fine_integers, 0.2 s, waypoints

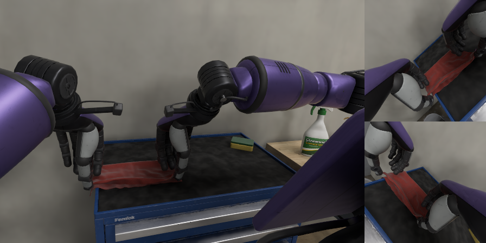R 676 354 37, -2 0 -100, 96 26 -2, 44, tips 26 47 217, 37 117 220, 7 117 219, -22 118 213, -48 122 191. L 676 603 43, -2 0 -100, -99 17 2, 44, tips 27 -47 217, 36 -117 220, 7 -118 219, -22 -118 212, -48 -121 191. Camera 12 541 431, 90 -29 -32, -29 -96 5
67562,35364,3673,-19000,-24859,163,4414,2620,4658,21740,3655,11683,21974,691,11702,21924,-2174,11833,21285,-4833,12172,19122,67552,60289,4264,20131,-23937,-138,4419,2650,-4683,21743,3641,-11691,21961,675,-11753,21923,-2177,-11795,21244,-4807,-12134,19104

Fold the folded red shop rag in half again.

67461,35207,4271,-19010,-24874,135,4409,2608,4673,21739,3656,11760,21935,660,11752,21916,-2171,11840,21281,-4801,12113,19152,67364,60346,4937,20151,-23968,-135,4436,2658,-4628,21752,3645,-11688,21963,675,-11748,21921,-2176,-11788,21240,-4850,-12149,19130
